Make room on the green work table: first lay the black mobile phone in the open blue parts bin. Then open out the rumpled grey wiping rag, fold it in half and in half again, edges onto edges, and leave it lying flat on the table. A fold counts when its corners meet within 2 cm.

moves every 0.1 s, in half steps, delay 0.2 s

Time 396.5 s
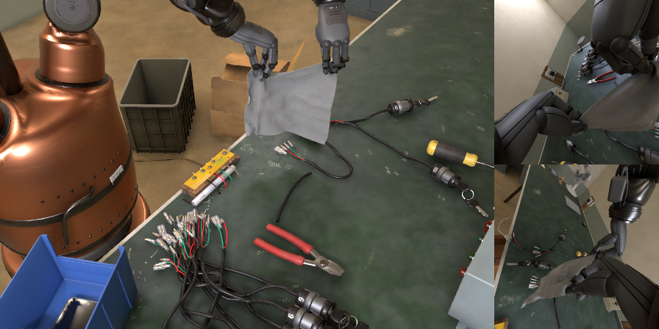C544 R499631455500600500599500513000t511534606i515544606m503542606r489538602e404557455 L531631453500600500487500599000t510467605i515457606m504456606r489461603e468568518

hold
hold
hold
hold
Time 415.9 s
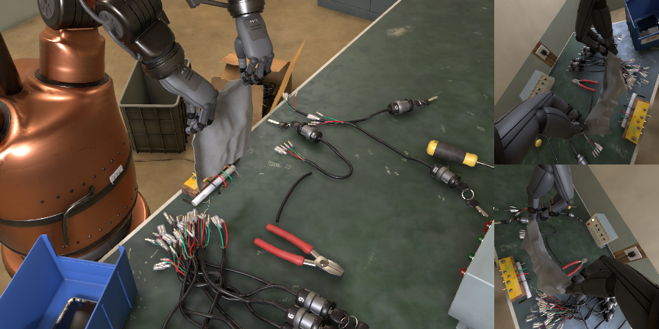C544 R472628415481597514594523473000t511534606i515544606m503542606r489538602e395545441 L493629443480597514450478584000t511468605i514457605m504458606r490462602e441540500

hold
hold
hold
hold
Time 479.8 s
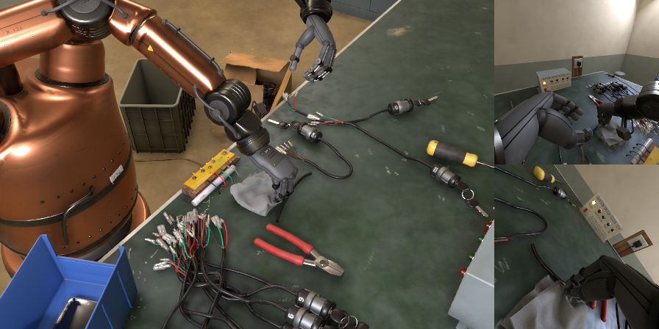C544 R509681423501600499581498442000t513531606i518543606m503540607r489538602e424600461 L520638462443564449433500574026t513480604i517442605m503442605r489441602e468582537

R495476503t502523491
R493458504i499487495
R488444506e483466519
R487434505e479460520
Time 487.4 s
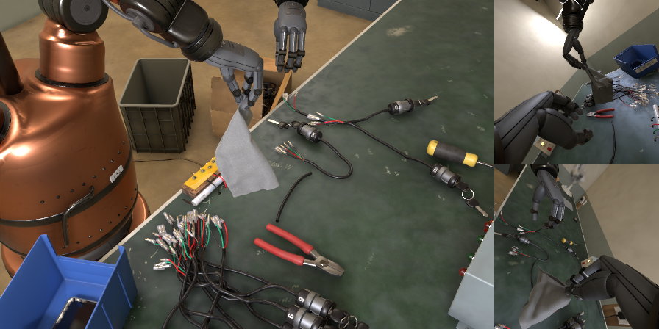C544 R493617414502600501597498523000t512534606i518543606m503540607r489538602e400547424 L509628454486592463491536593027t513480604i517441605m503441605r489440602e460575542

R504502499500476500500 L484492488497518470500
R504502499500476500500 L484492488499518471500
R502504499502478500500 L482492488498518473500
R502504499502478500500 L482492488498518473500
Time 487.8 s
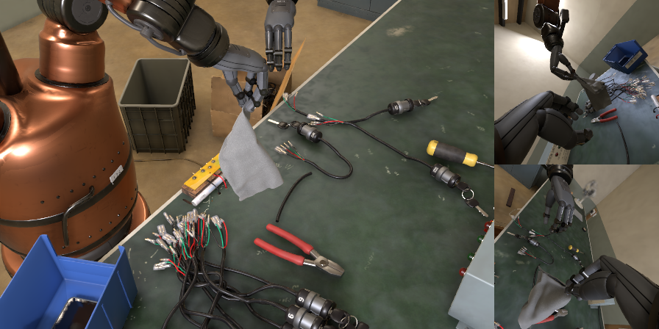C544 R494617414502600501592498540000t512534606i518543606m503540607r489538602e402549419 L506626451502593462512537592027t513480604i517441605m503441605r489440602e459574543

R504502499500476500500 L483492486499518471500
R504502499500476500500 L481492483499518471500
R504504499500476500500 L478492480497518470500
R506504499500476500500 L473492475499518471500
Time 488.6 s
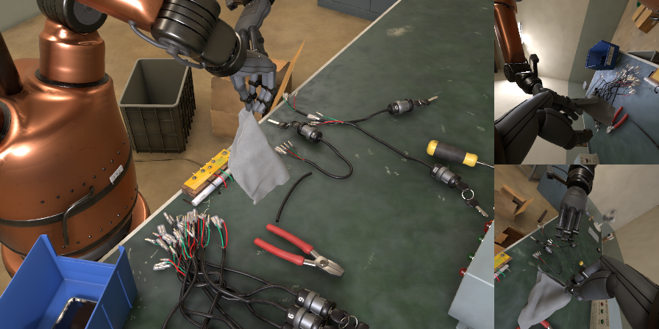C544 R496619413501600501572498570000t512534605i518543606m503540607r489538602e409558411 L498623442530585456551525582027t513480604i517441605m503441605r489440602e458574544

R508504500502476500500 L471500465497518470500
R509504498500478500500 L473502465499518471500
R507504497500480500500 L475502465498516473500
R504504499500482500500 L475502467498516473500
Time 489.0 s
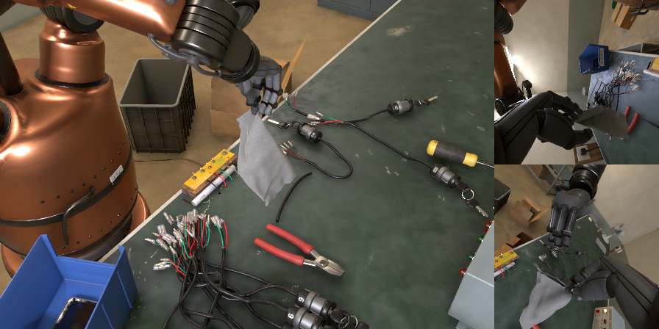C544 R498620413501600502558498581000t512534605i518543606m503540607r489538602e415565408 L492623435541576450566514574027t513480604i517441605m503441605r489440602e459573542

R504502499500486500500 L479502475499514479500
R502500499500490500500 L486502482499510485500
L492500490
hold
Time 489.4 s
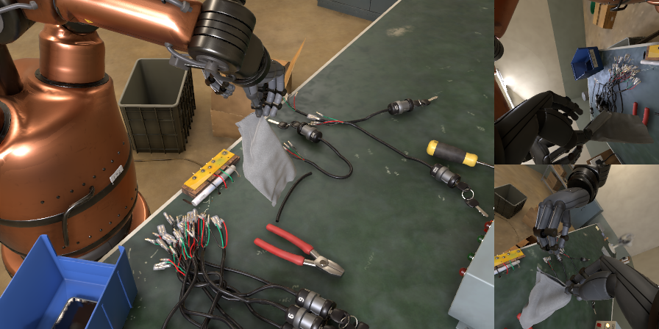C544 R500621413500600502548498588000t512534605i518543606m503540607r489538602e418571407 L488623428548568444575502566027t513480604i517441605m503441605r489440602e461573539

hold
hold
R500500500
hold
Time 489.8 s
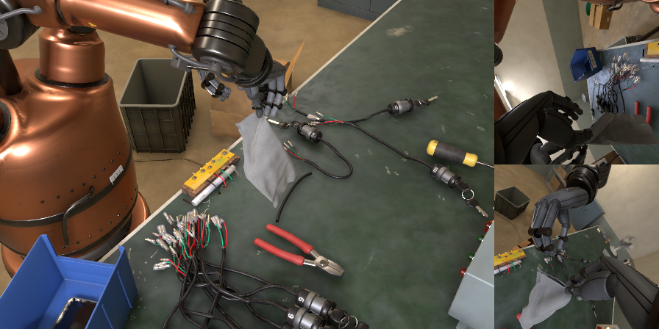C544 R500621413500600502547498588000t512534605i518543606m503540607r489538602e418571407 L487623427548567443576501565027t513480604i517441605m503441605r489440602e461572538

hold
hold
hold
hold
hold
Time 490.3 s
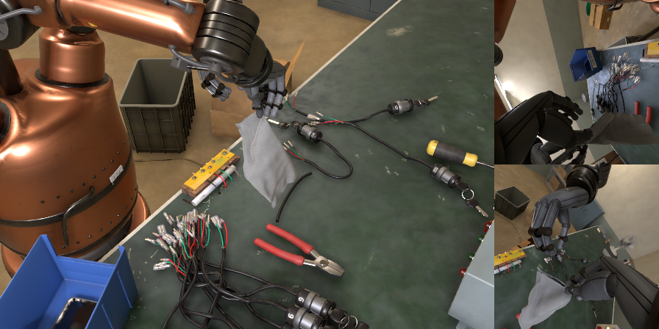C544 R500621413500600502547498588000t512534605i518543606m503540607r489538602e418571407 L487623427548567443576501565027t513480604i517441605m503441605r489440602e461572538

L499502498
L504512482502496500500
L510522467504494501500
L513530462504494501500
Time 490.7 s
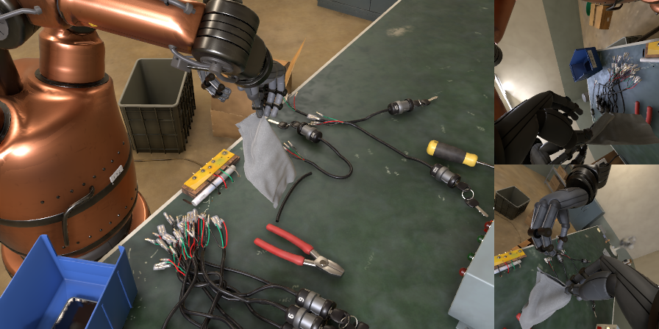C544 R500621413500600502547498588000t512534605i518543606m503540607r489538602e418571407 L488624426549567444575501566027t513480604i517441605m503441605r489440602e462572537

L516534465
L519530472500498500500
L517524479
L511514488
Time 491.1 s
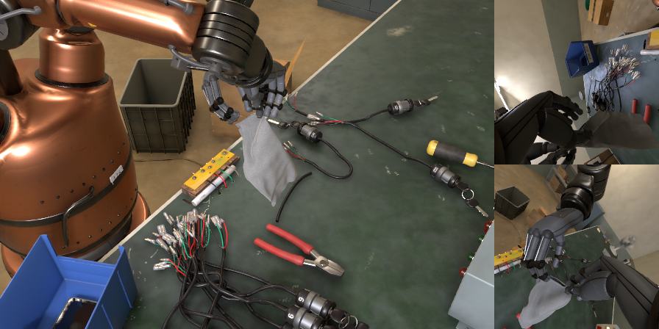C544 R500621413500600502547498588000t512534605i518543606m503540607r489538602e418571407 L491631418550569447573500568027t513480604i517441605m503441605r489440602e468573528

hold
hold
hold
hold
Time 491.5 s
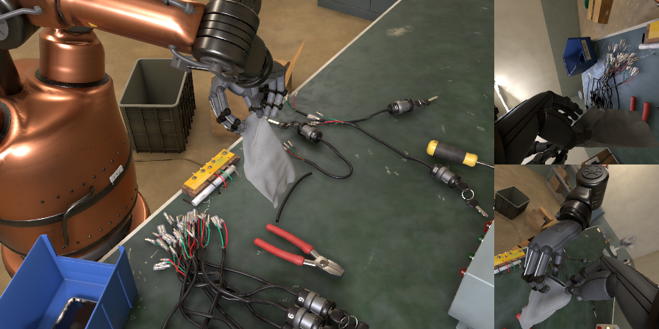C544 R500621413500600502547498588000t512534605i518543606m503540607r489538602e418571407 L493633417550568447573500568027t513480604i517441605m503441605r489440602e470574526

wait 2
L500502498t500496500i500505500m500504500r500506500
L501504496
L501502496501500502500
L500500500t500497500i500505500m500504500r500506500
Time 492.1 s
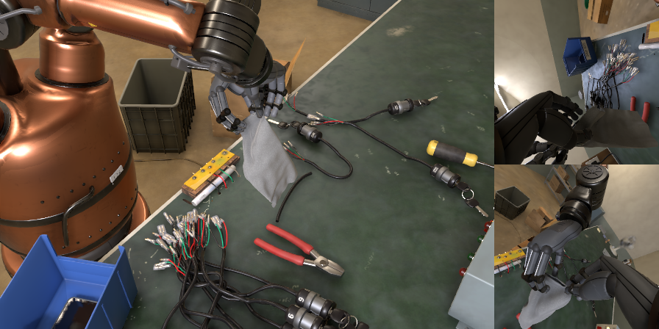C544 R500621413500600502547498588000t512534605i518543606m503540607r489538602e418571407 L493633417550568447573500568024t513479604i517443605m503443605r489443602e470574526

Lt500497500i500505500m500504500r500506500
Li500505500r500506500
Lt500497501i500505500m500504501r500506500
Lt500497501i500505500m500504501r500506500
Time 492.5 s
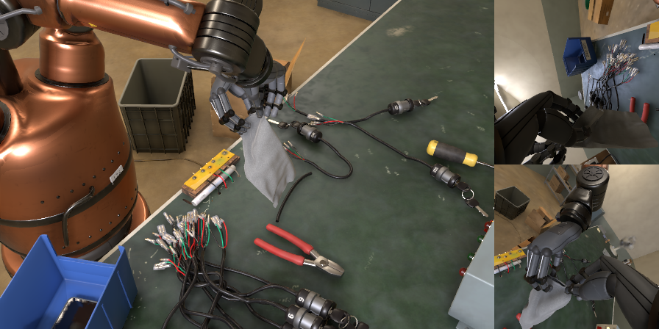C544 R500621413500600502547498588000t512534605i518543606m503540607r489538602e418571407 L493634416549569447573500568014t513475604i517449605m503447605r489450603e470575526

Lt500496500i500505500m500504500r500506500
Lt500494500i500506500m500506500r501506499
Lt500494500i500506500m500506500r501506499
Lt500495500i500506499m500505500
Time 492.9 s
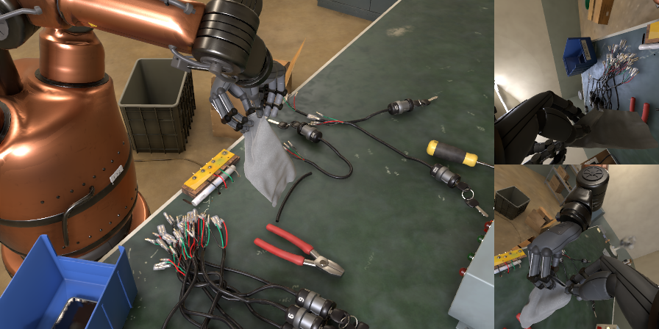C544 R500621413500600502547498588000t512534605i518543606m503540607r489538602e418571407 L493634416549569447573500568006t513472605i517454606m503452605r489457603e470574526

Lt500494499i500506498m500506499
Lt500492499m500506499
Lt500493499i500503499m500501499
Lt501487496i499507497m501503498
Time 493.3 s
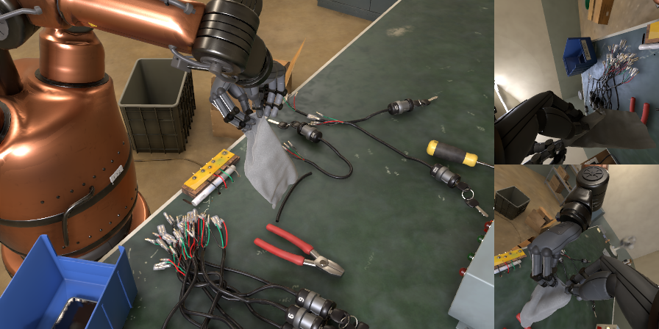C544 R500621413500600502547498588000t512534605i518543606m503540607r489538602e418571407 L493634416549569447573500568000t513469605i518457606m503458606r490461602e470574526

Lt502480492i498512495m501505497
Lt502478491i498514494m501507497
hold
hold
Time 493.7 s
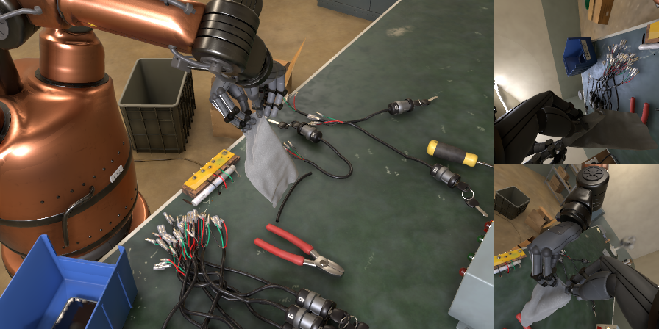C544 R500621413500600502547498588000t512534605i518543606m503540607r489538602e418571407 L493634416549569447573500568000t512468605i517456606m504458606r490461602e470574526

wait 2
Rt502520492i499489495m501494496r500501500
Rt501509496i499497498m501502498r500507501
Rt501494499i499509500m500512499r499513501
Rt500487499i499514500m501514499r500517500
Rt500484499i499517500m501513499
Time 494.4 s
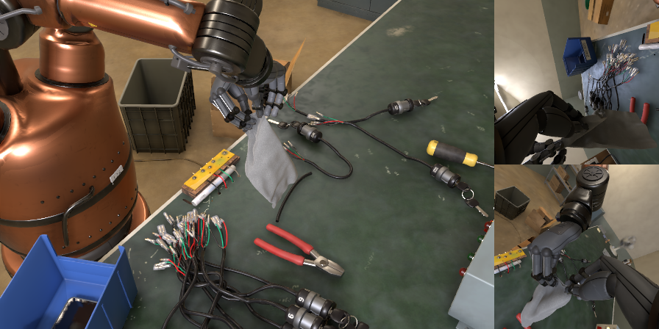C544 R500621413500600502547498588000t512535605i518545606m503544606r489544603e418571407 L493634416549569447573500568000t512468605i515456606m504458606r490461602e470574526

Rt500489500i500510500m500509500r501509499
Rt500495500i500503499
Rt500499500
R500496500500500498500i500499500
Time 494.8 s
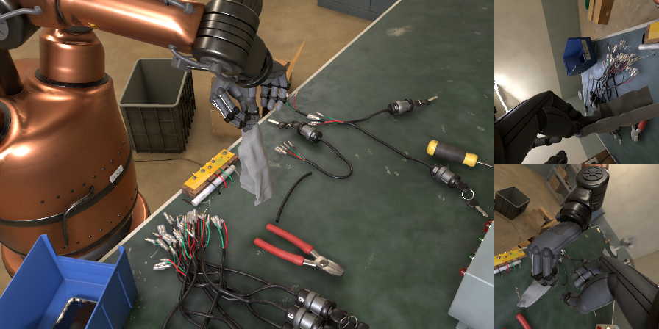C544 R500621413500600502547498588025t512520604i518559606m503557605r489557602e418571407 L493634416549569447573500568000t512468605i515456606m504458606r490462602e470574526

R499484498502502499500t500501500
R494474492505506497500 L500500500500500502500
R485474486505510495500 L499500504501500506500
R474480478505512495500e464454494 L500500508501500515500
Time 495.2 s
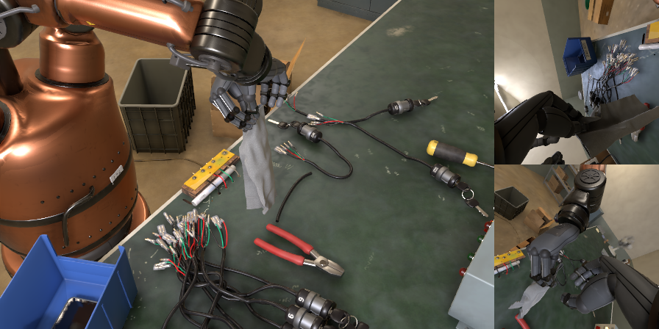C544 R499618412502600503548496587024t512521604i518558606m503558605r490558602e417569406 L493634416549570447573501568000t512468605i515456606m504458606r490462602e470575526

R461494466508516494500e456448488 L501500513503502523500
R452508460508518494500 L502500517504504528500
R444514456508518494500 L503500521503504531500
R442518458508518494500 L505500522503502533500
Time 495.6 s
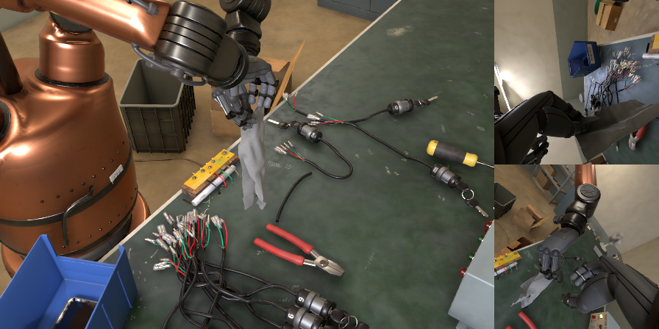C544 R492617406507599508558489581024t513521604i518558606m503558605r490558602e407559403 L493634419537577448573511567000t512468605i515456606m504458606r490462602e472579528

R445528465508518494500 L508500520504502534500
R450540470508518494500 L510500519504504534500
R457552480507514496500 L512500521503504533500
R465560490505514495500 L513500525503504531500
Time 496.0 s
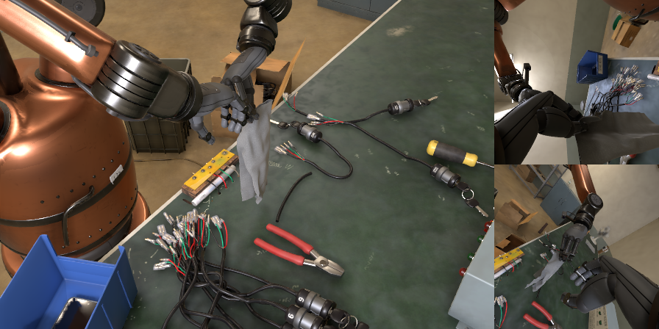C544 R480623398514598513567481571024t513521604i518558606m503558605r490558602e396552397 L494634424515585449570527566000t512468605i515456606m504458606r490462602e474586529

R469562493505514495500 L514500528505504532500
R469560493503512497500e492506480 L513500525504502534500
R472554496503510497500e496508483 L513500524503502533500
R478546497503508497500 L515502526503504531500
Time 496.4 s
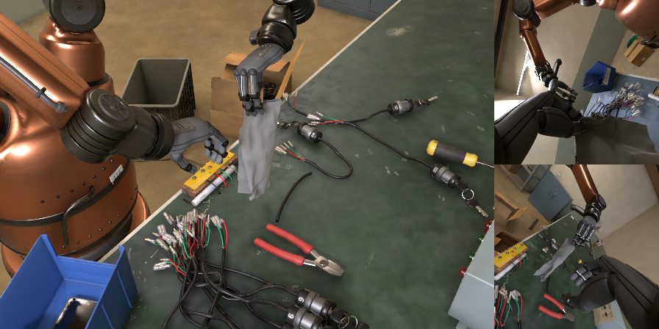C544 R474636396518597515574477564024t513521604i518558606m503558605r490558602e392552391 L496634429493587451563542566000t511468605i515456606m504458606r490462602e476592529

R482536498502506499500 L513502525503504531500
R488524497502504499500 L510500521504502528500
R494510501 L509500516503502521500
R498502500500502500500 L506500512503502515500
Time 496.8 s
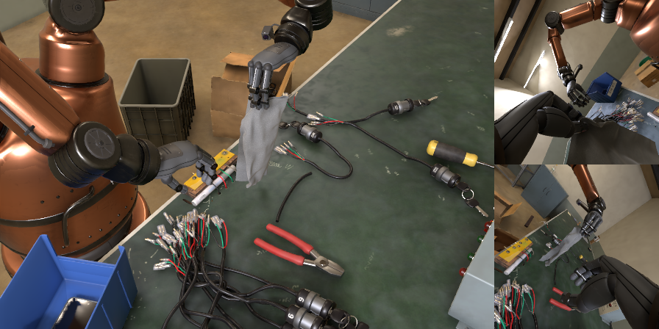C544 R470644395521597516576474559024t513521604i518558606m503558605r490558602e392554388 L498635435472584454553554565000t511468605i515456606m504458606r490462602e478597527

hold
L500500502
hold
hold
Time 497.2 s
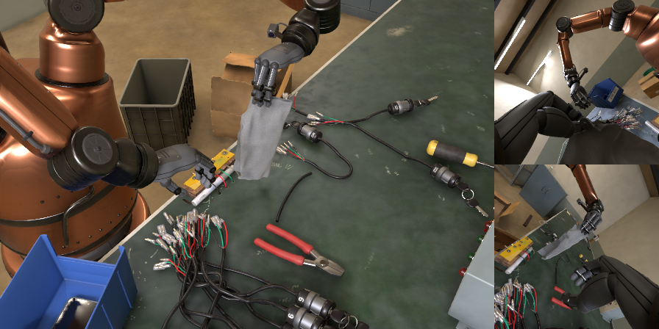C544 R470645395521597516577474559024t513521604i518558606m503558605r490558602e392554387 L499635436466582455550557565000t511468605i515456606m504458606r490462602e479599526

hold
hold
hold
hold
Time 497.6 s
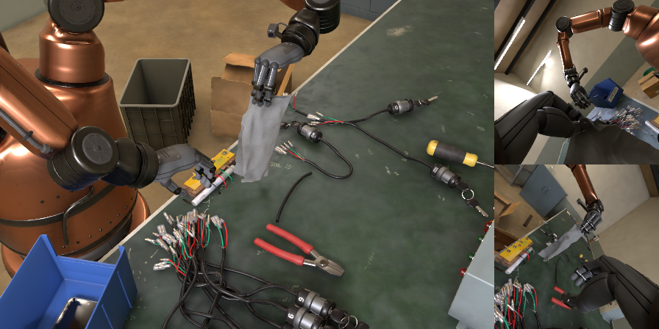C544 R470645395521597516577474559024t513521604i518558606m503558605r490558602e392554387 L499635436466582455550557565000t511468605i515456606m504458606r490462602e479599526

hold
hold
hold
hold
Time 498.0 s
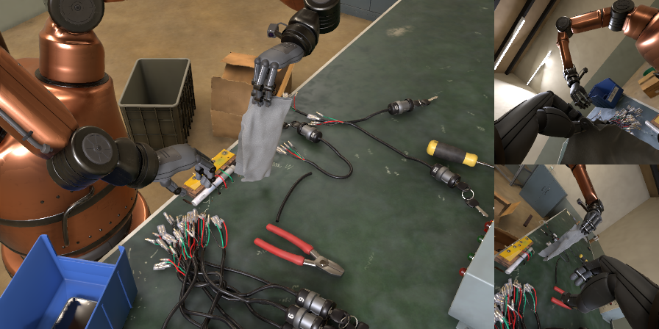C544 R470645395521597516577474559024t513521604i518558606m503558605r490558602e392554387 L499635436466582455550557565000t511468605i515456606m504458606r490462602e479599526

hold
hold
hold
hold
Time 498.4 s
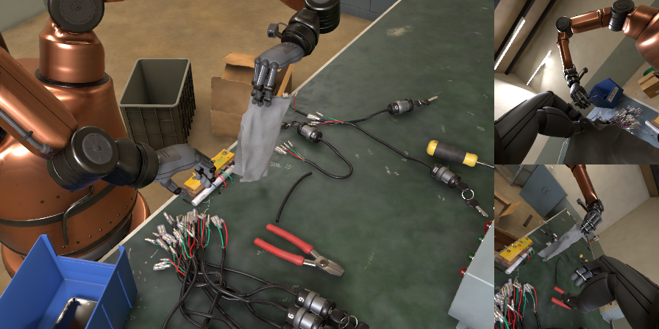C544 R470645395521597516577474559024t513521604i518558606m503558605r490558602e392554387 L499635436466582455550557565000t511468605i515456606m504458606r490462602e479599526

hold
hold
hold
hold
